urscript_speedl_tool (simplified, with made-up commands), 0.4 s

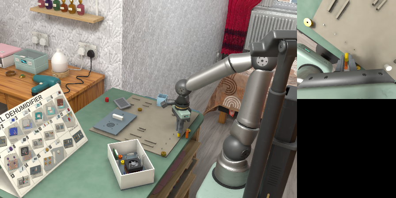R 187 863 1308, 0 100 0, -30 0 95, 13. Base. Camera 921, 2 47 88, 100 -5 0

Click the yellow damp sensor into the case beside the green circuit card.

speedl(in_tool([0.097, -0.038, -0.097, 0.00, 0.00, 0.00]), a=5)
rq_move(239)
set_base([0.000, 0.000, 0.000])
